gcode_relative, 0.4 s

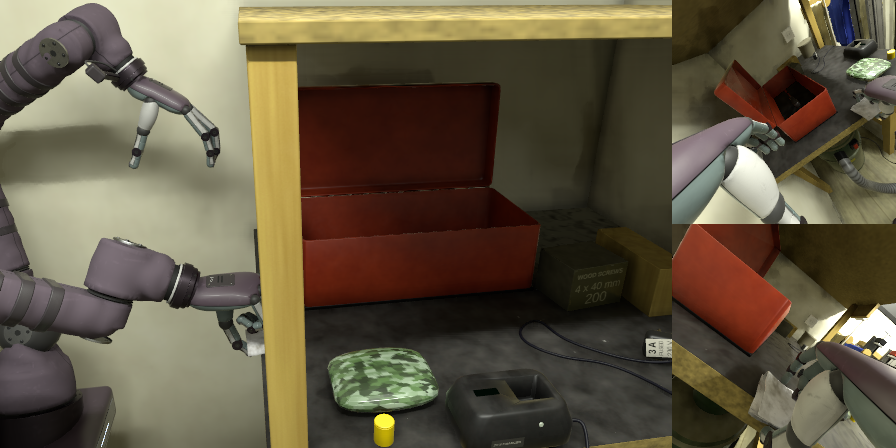R 516 -64 6, 46 1 -89, 89 3 46, 39, tips 15 3 139, 15 80 140, 7 35 80, -9 32 70, -22 32 63. L 364 197 222, 0 0 -100, -100 0 0, 114, tips 15 24 137, 21 -109 141, 4 -109 141, -13 -110 136, -28 -111 118. Camera 503 -799 493, 15 91 -38, 99 -16 0

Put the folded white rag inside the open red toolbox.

T1 G91 G1 X1.7 Y0.4 Z0.4
T2 G91 G1 X0.3 Y0.0 Z-0.1
